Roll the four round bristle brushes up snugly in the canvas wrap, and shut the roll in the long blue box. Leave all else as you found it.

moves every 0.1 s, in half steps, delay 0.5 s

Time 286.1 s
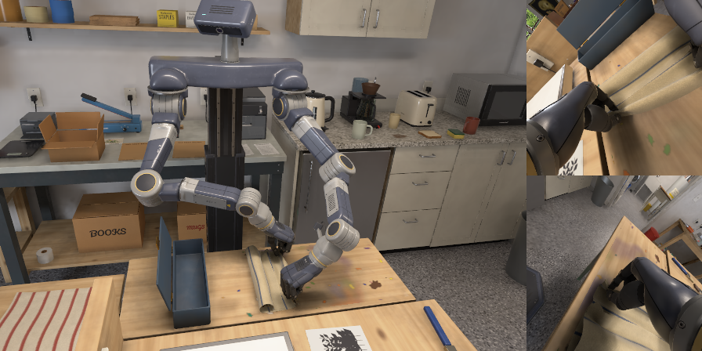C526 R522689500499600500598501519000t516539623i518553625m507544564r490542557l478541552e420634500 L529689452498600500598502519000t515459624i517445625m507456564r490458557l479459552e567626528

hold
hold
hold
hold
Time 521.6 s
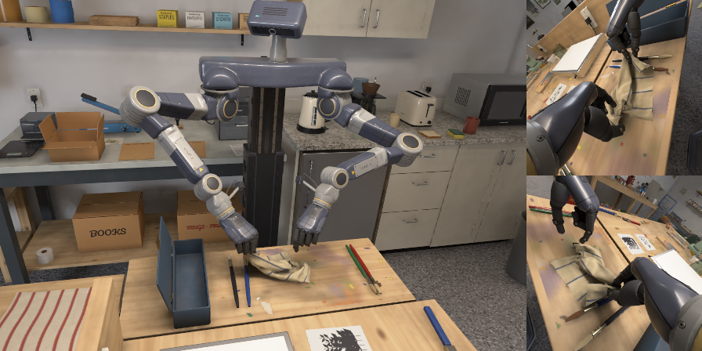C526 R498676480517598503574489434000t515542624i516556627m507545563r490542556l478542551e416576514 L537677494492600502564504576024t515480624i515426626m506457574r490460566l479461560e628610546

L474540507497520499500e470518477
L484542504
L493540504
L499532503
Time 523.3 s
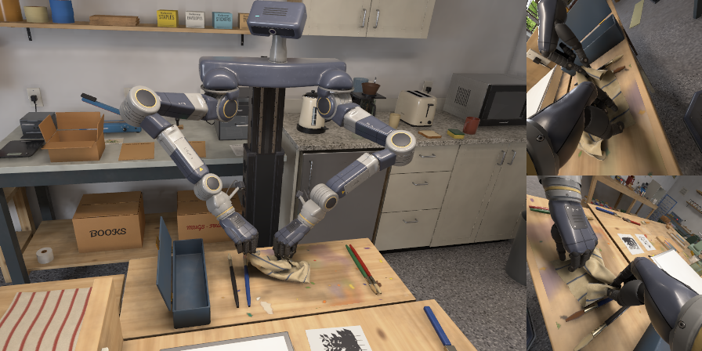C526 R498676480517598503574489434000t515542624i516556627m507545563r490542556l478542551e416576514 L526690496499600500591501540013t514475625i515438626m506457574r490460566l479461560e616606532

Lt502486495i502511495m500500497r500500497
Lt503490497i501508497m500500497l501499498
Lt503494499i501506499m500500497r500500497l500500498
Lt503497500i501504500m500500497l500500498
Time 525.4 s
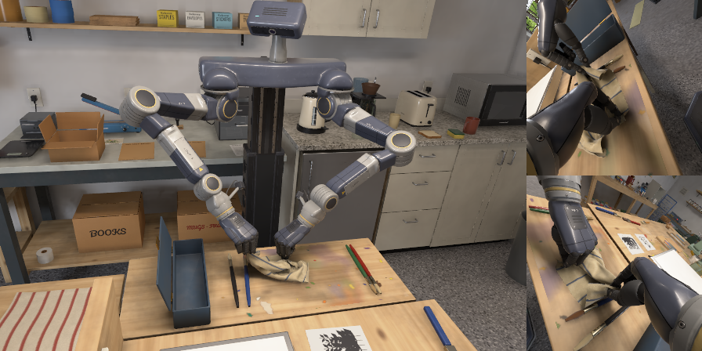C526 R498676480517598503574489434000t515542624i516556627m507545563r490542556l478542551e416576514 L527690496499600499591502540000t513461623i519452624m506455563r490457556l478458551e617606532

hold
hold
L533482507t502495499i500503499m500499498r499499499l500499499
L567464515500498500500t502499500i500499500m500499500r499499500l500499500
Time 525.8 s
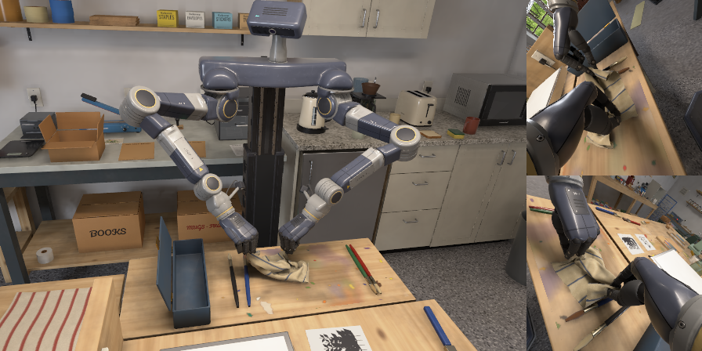C526 R498676480517598503574489434000t515542624i516556627m507545563r490542556l478542551e416576514 L530684496498600499591502540000t513462623i518452624m506455563r490457556l478458551e620601534

L580458514501490502500t502500500i500497501m500500502r500501502l500501501e559472561
L575464510503482505500t502501500i500494501m500501506r500502506l502503504e550476560
L545480504t501501501i499492501m500502509r500502509l501502506
L514494501501496502500m500500507r500501507l501502507
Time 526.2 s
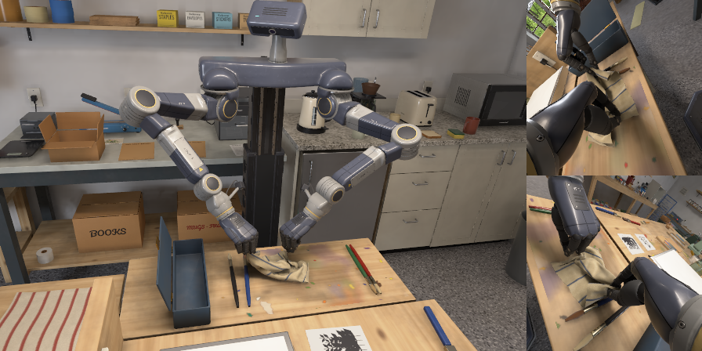C526 R498676480517598503574489434000t515542624i516556627m507545563r490542556l478542551e416576514 L531683496498600499592502540000t513462623i518452624m506455563r490457556l478458551e620601534

Re495508503 Lm500500506
Li499499500m500500502r500500502
Re492514506 Lm500500502l500500502
Lm500500501l500500501
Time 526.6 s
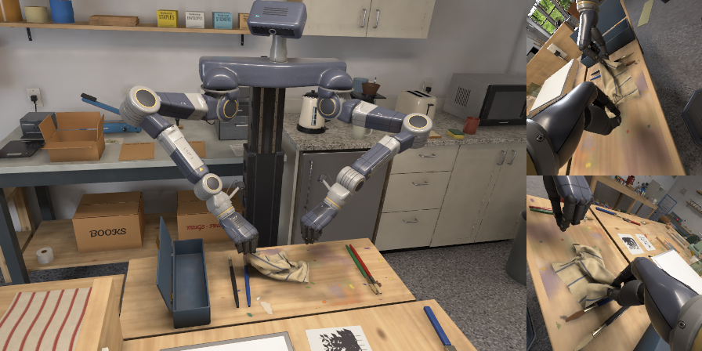C526 R498676480517598503574489434000t515542624i516556627m507545563r490542556l478542551e416576514 L547675498496600500588504548000t515463624i517447625m506456568r490459561l479460554e633595547

Re493508504
Re490516507
hold
Re488520511
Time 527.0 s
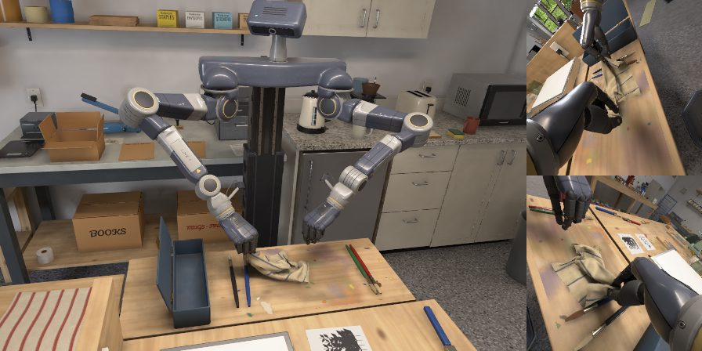C526 R498676480517598503574489434000t515542624i516556627m507545563r490542556l478542551e415577515 L547675497496600500587504549000t514464625i516443626m506456573r490459565l479461559e633595548

Re485528515
Re480542522 Le499500498
Re476556531
Re477568537
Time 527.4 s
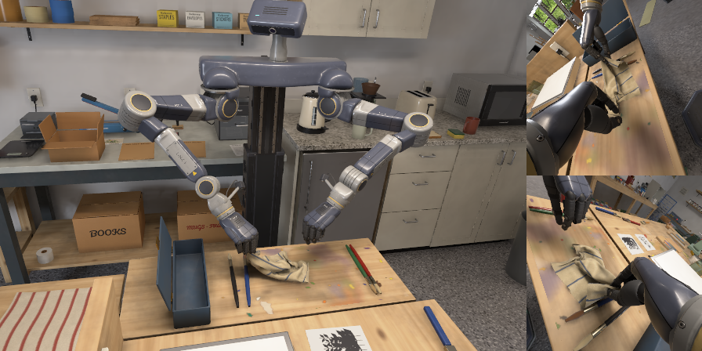C526 R498676480517598503574489434000t515542624i516556627m507545563r490542556l478542551e412581517 L547675498496600500587504549000t514464625i516443626m506456574r490459566l479461560e633595548

R505486502e485556531 L510496502499494503500t501502500i500498500
R516460501 L529490499501480506500
R526440502 L546486496502472508500t500505500i499495500
R530432502 L551484498503470510500
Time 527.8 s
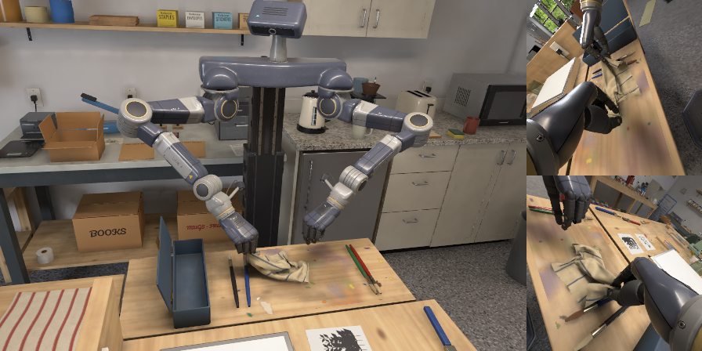C526 R498676480517598503574489434000t515542624i516556627m507545563r490542556l478542551e407590523 L547675498496600500587504549000t514464625i516443626m506456574r490459566l479461560e633595547

R530432500500496500500 L550486496503468510500t500506500i499494500
R531434499499492498500 L547486495503468510500
R533436498497488499500 L546486496503468510500t500506500i500494500e518488543
R533438498497482499500 L546486496503468510500
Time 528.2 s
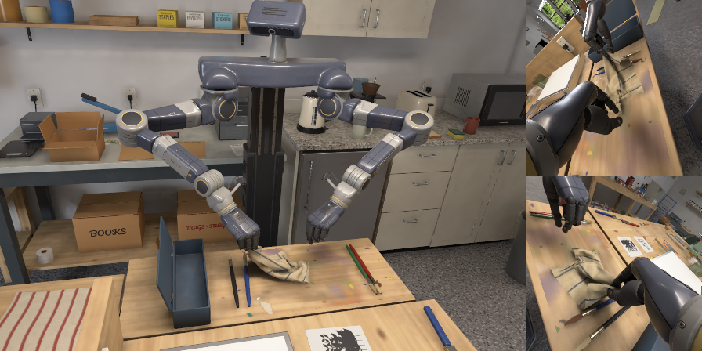C526 R500670480517598503574489434000t515542624i516556627m507545563r490542556l478542551e405596527 L551674497493600500582506557001t515465625i516441625m506456574r490459566l479461560e635595551

R532438497496478497500 L547486495502470508500t500505500i500494500
R534438496495476496500 L547486495502470508500t500504500
R537438497494474497500e520496478 L547486495503468510500t500506500i499494500
R537438497495472498500e523500474 L546486496503468510500
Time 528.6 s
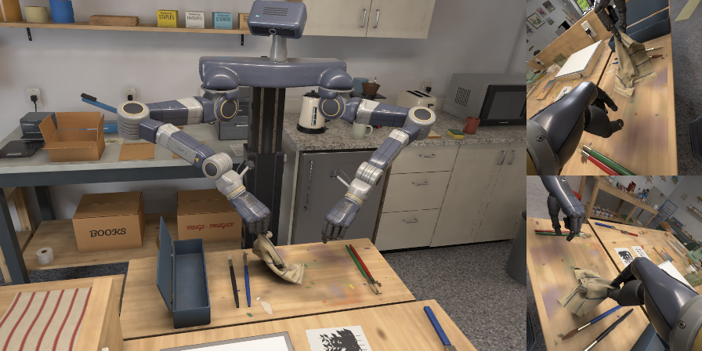C526 R508654479517598503578488438000t515542624i516556627m507545563r490542556l478542551e408587522 L563670495484599500563510577011t515472625i515435625m506456574r490459566l479461560e641593564

R536438495496472497500e524504474 L537488497502474508500i500497500
R536438495495474496500 L518494500
R536438495495474496500
R534440496496472497500
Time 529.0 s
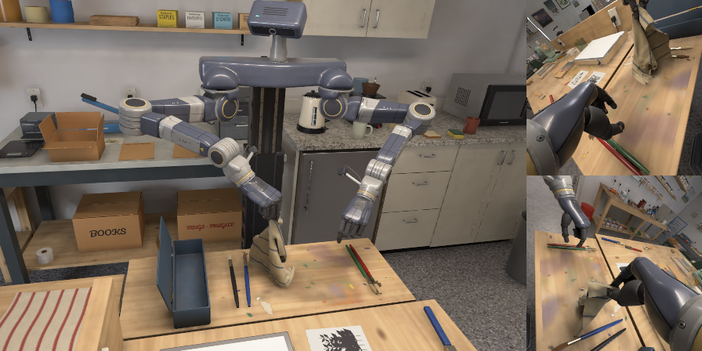C526 R515641478518598503587485454000t515542624i516556627m507545563r490543556l478542551e411584517 L573667494478597497543512590020t515477625i515429625m506456574r490459566l479461560e644592573

R528450497496478497500
R514474501497490499500
hold
hold
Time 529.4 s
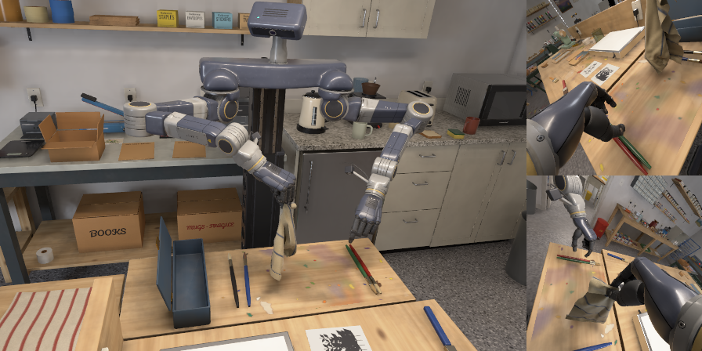C526 R522629477520598503594482471000t515542624i516556627m507545563r490542556l478542551e415584513 L578666493474597495531513594024t515480625i515426625m506456574r490459566l479461560e645593578

R498500501499500498500
Re500494500
hold
hold
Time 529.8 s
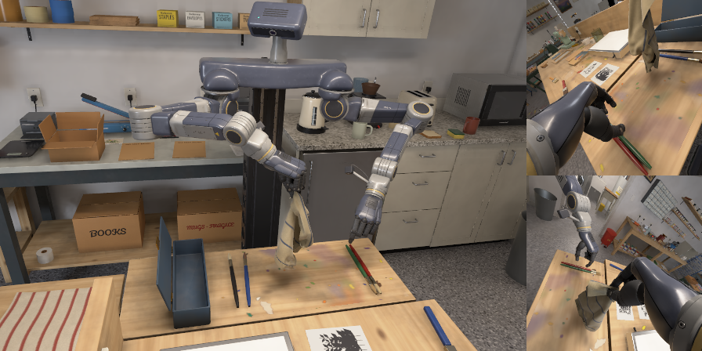C526 R527621476520598504597481483000t515542625i516556627m507545563r490543556l478542551e421585508 L578666493475597495532513594024t515480625i515426625m506456574r490459566l479461560e645593578

hold
hold
hold
hold
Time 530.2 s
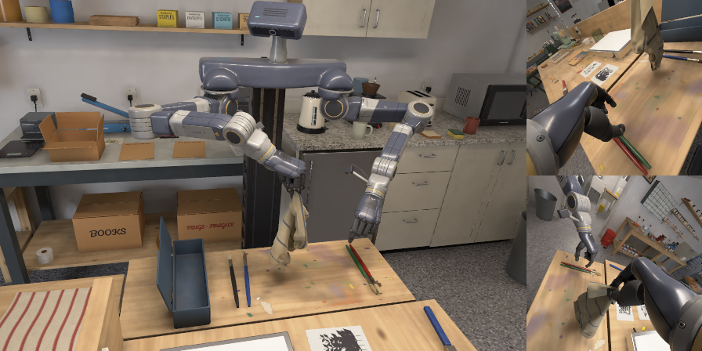C526 R527621476521598504597480484000t515542625i516556627m507545563r490543556l478542551e421584508 L578666493475597495532513594024t515480625i515426625m506456574r490459566l479461560e645593578

hold
hold
hold
hold
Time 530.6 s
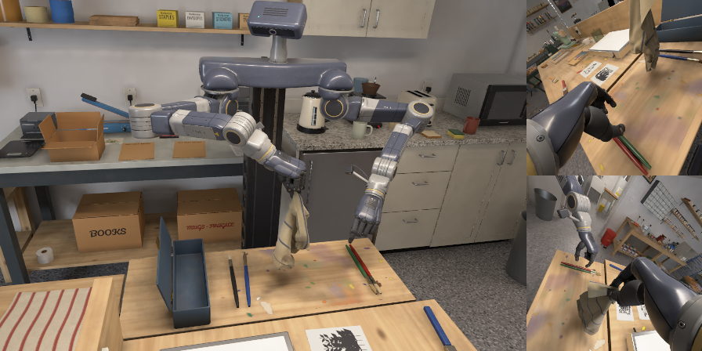C526 R527621476521598504597480484000t515542625i516556627m507545563r490543556l478542551e421584508 L578666493475597495532513594024t515480625i515426625m506456574r490459566l479461560e645593578

hold
hold
hold
hold
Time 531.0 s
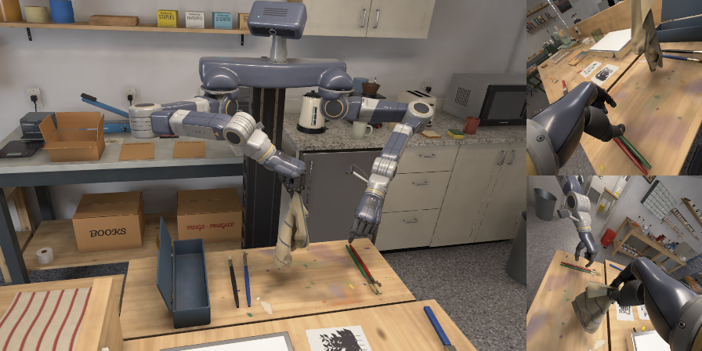C526 R527621476521598504597480483000t515542625i516556627m507545563r490543556l478542551e421584508 L578666493475597495532513594024t515480625i515426625m506456574r490459566l479461560e645593578

hold
hold
hold
hold
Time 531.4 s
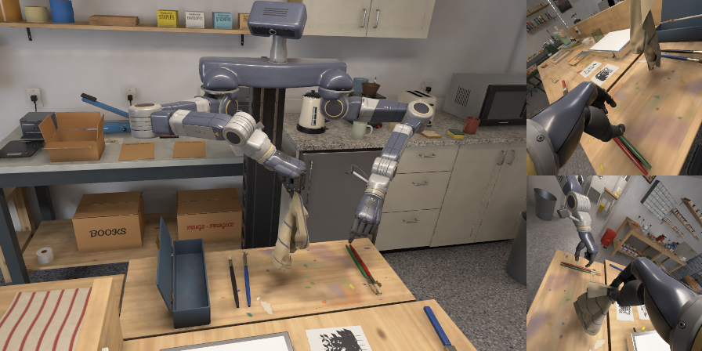C526 R527621476521598504597480483000t515542625i516556627m507545563r490543556l478542551e421584508 L578666493475597495532513594024t515480625i515426625m506456574r490459566l479461560e645593578

hold
hold
hold
hold
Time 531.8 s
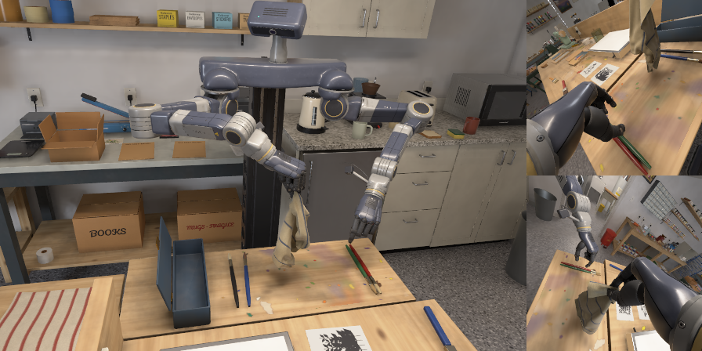C526 R527621476521598504597480483000t515542625i516556627m507545563r490543556l478542551e421584508 L578666493475597495532513594024t515480625i515426625m506456574r490459566l479461560e645593578

hold
hold
hold
hold
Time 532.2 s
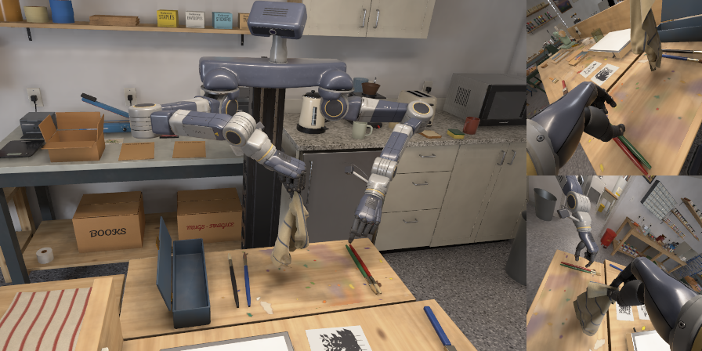C526 R527621476521598504597480483000t515542625i516556627m507545563r490543556l478542551e421584508 L578666493475597495532513594024t515480625i515426625m506456574r490459566l479461560e645593578

hold
hold
hold
hold
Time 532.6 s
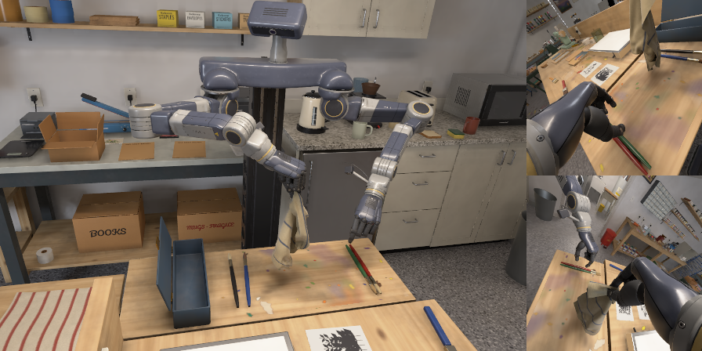C526 R527621476521598504597480483000t515542625i516556627m507545563r490543556l478542551e421584508 L578666493475597495532513594024t515480625i515426625m506456574r490459566l479461560e645593578

hold
hold
hold
hold
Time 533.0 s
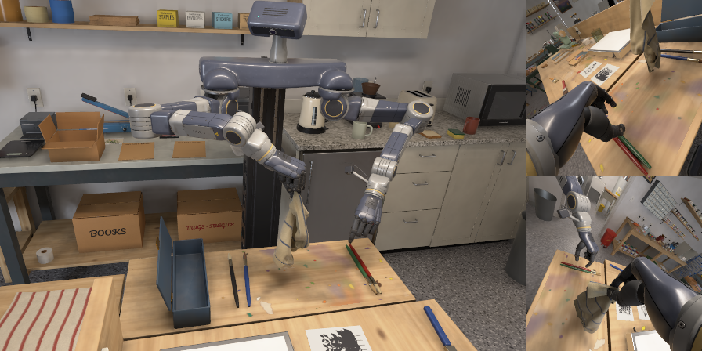C526 R527621476521598504597480483000t515542625i516556627m507545563r490543556l478542551e421584508 L578666493475597495532513594024t515480625i515426625m506456574r490459566l479461560e645593578

hold
hold
hold
hold
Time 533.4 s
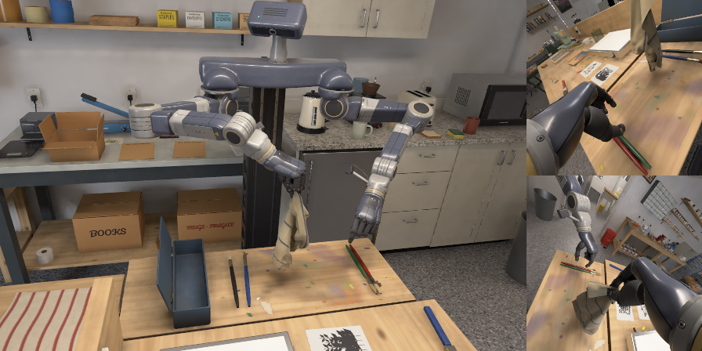C526 R527621476521598504597480483000t515542625i516556627m507545563r490543556l478542551e421584508 L578666493475597495532513594024t515480625i515426625m506456574r490459566l479461560e645593578

hold
hold
hold
hold
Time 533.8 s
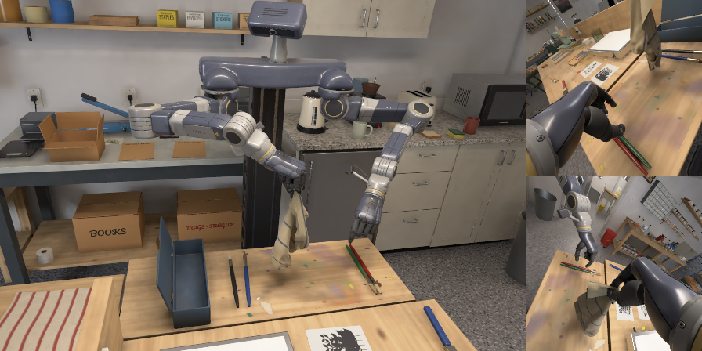C526 R527621476521598504597480483000t515542625i516556627m507545563r490543556l478542551e421584508 L578666493475597495532513594024t515480625i515426625m506456574r490459566l479461560e645593578

hold
hold
hold
hold
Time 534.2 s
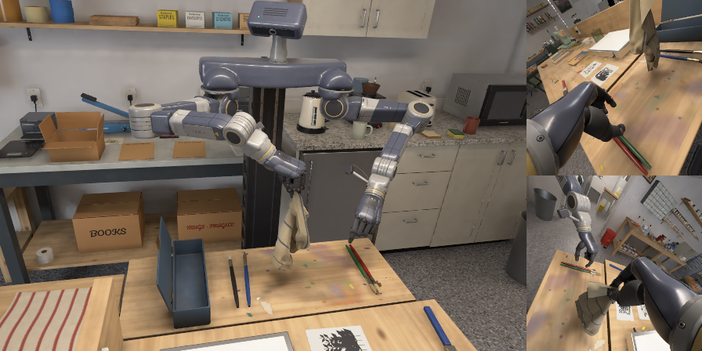C526 R527621476521598504597480483000t515542625i516556627m507545563r490543556l478542551e421584508 L578666493475597495532513594024t515480625i515426625m506456574r490459566l479461560e645593578

hold
hold
hold
hold
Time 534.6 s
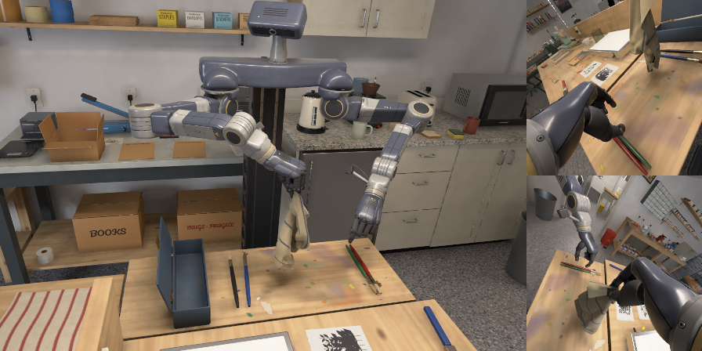C526 R527621476521598504597480483000t515542625i516556627m507545563r490543556l478542551e421584508 L578666493475597495532513594024t515480625i515426625m506456574r490459566l479461560e645593578

hold
hold
hold
hold
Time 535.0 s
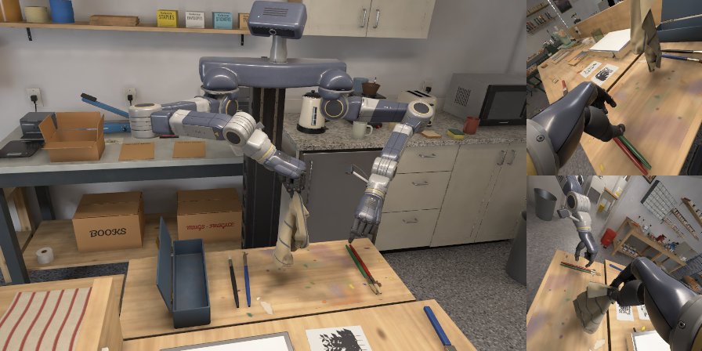C526 R527621476521598504597480483000t515542625i516556627m507545563r490543556l478542551e421584508 L578666493475597495532513594024t515480625i515426625m506456574r490459566l479461560e645593578

hold
hold
hold
hold
hold
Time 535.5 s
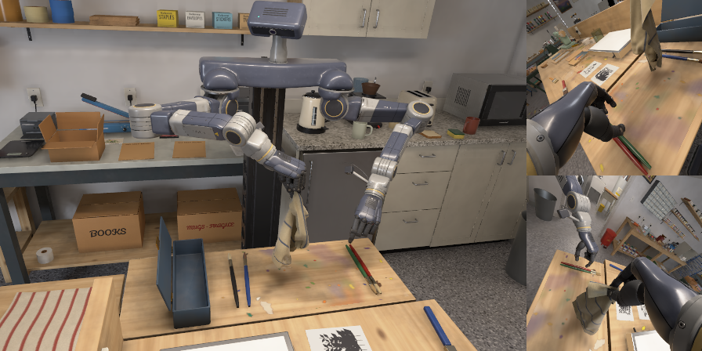C526 R527621476521598504597480483000t515542625i516556627m507545563r490543556l478542551e421584508 L578666493475597495532513594024t515480625i515426625m506456574r490459566l479461560e645593578

hold
hold
hold
hold
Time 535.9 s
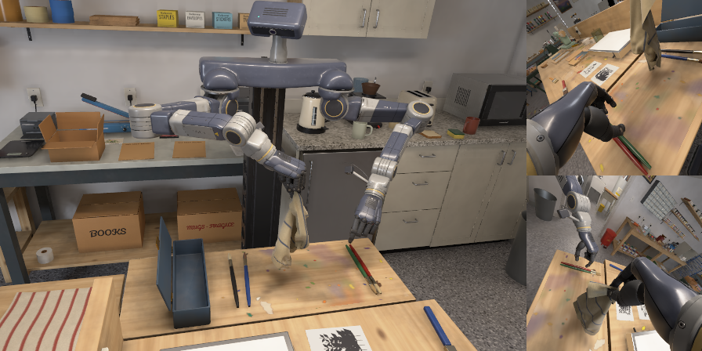C526 R527621476521598504597480483000t515542625i516556627m507545563r490543556l478542551e421584508 L578666493475597495532513594024t515480625i515426625m506456574r490459566l479461560e645593578

hold
hold
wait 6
L486494499503492514500i500501500
L475492495506484529500t501499500e499518503
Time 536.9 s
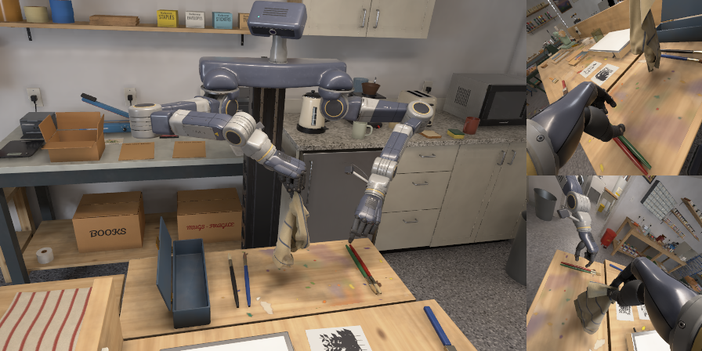C526 R527621476521598504597480483000t515542625i516556627m507545563r490543556l478542551e421584508 L578666493475597495532513594024t515480625i515426625m506456574r490459566l479461560e645593578

L470490495507482535500
L469492496507484535500t500498500i500501500
L469492496507484535500t500494499i500505499l500500499
L469490496507482535500t500498500i500503500l501500500
L470490498506482533500t500496499i500504499
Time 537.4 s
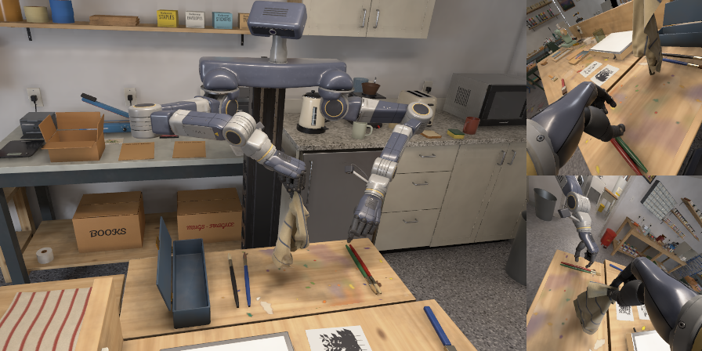C526 R527621476521598504597480483000t515542625i516556627m507545563r490543556l478542551e421584508 L575665493465594496525514596024t515480625i515427625m506456574r490459566l479461560e644595578

L470492498506484533500t500500501i500501500l500500501
L469492496507484535500t500497500i500503500l500500499
L467492497507482535500t500500501i500500501l499500500e488540507
L465492498507482535500t500496499i500503500l500500499e488534502
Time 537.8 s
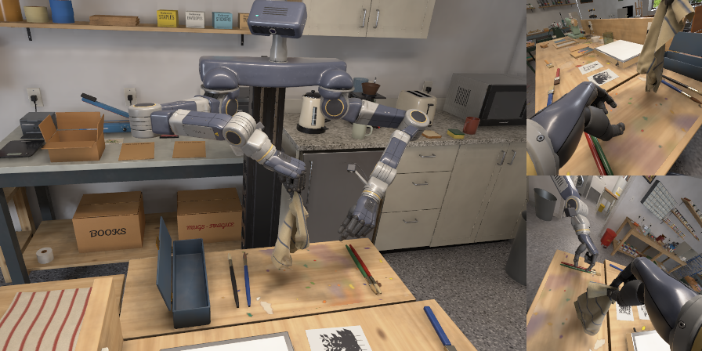C526 R527621476521598504597480483000t515542625i516556627m507545563r490543556l478542551e421584508 L568663491445583495511513599019t515477624i515429625m506456574r490459566l478461559e644601580

L462494497506484533500t500499500i499500500l500500501
L457498496505486527500t500500499e487528484
L452502494504490520500t500502500i500499500e471558497
L452504494
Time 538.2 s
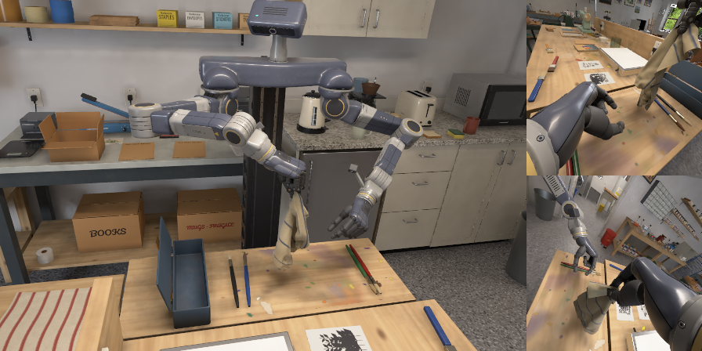C526 R527621476521598504597480484000t515542625i516556627m507545563r490543556l478542551e421584508 L560661490424564490493507599016t515475625i515432625m506456574r490459566l479461559e641613584

L461506494
L476506497
R499498503
hold
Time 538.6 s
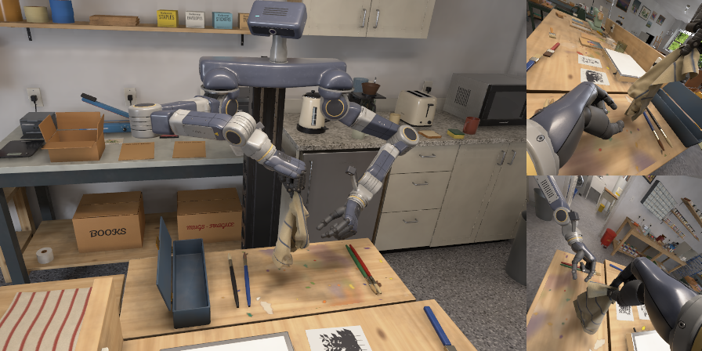C526 R527621476521598504597480483000t515542625i516556627m507545563r490543556l478542551e421584508 L550660488414548484482500598015t515474624i515432625m506456574r490459566l478461560e637622583

hold
hold
hold
L499498503
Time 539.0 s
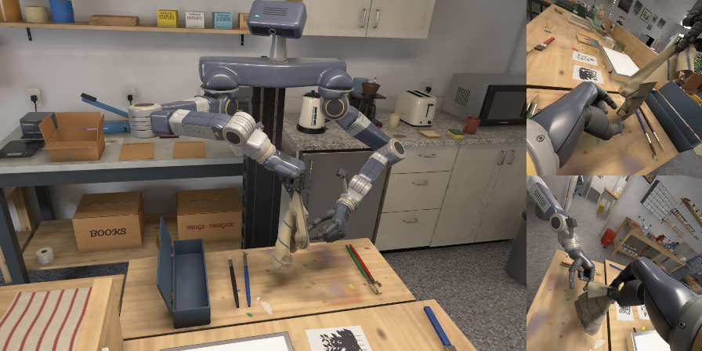C526 R527621476521598504597480484000t515542625i516556627m507545563r490543556l478542551e421584508 L545661487413547484482500598016t515475624i515431625m506456574r490459566l478461560e630632585

hold
hold
L488502499
L477506499
L472508499
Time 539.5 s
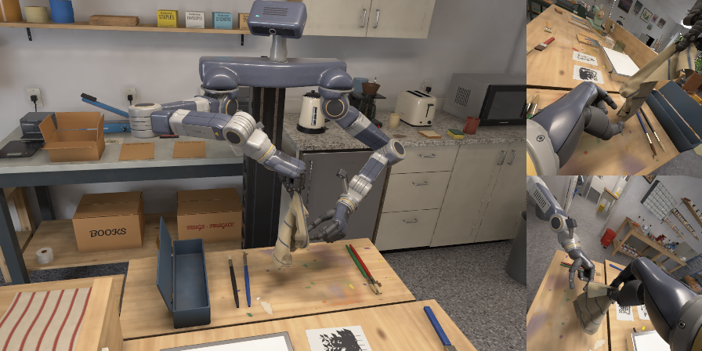C526 R527621476521598504597480483000t515542625i516556627m507545563r490543556l478542551e421584508 L545661487413547484482500598016t515475624i515431625m506456574r490459566l478461560e630632585

L473508496500498500500
L471508497
L472508499
L474508498
L477508499
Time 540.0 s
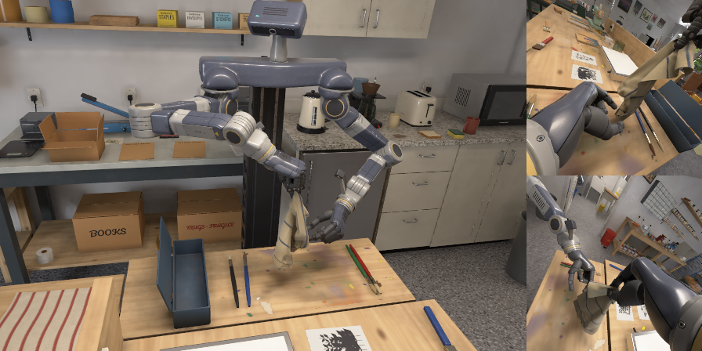C526 R527621476521598504597480483000t515542625i516556627m507545563r490543556l478542551e421584508 L543662487413547484482500598016t515475624i515431625m506456574r490459566l478461560e628635585

L485506501
hold
L501498502
Lt500496500i500504500
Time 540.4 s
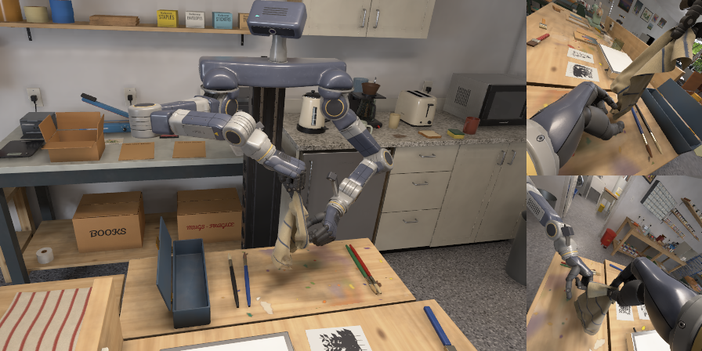C526 R527621476521598504597480483000t515542625i516556627m507545563r490543556l478542551e421584508 L536664486413547483481500598016t515475624i515431625m506456574r490459566l478461560e619644585

hold
Lt500496500i500504500
Lt500496500i500505500
hold
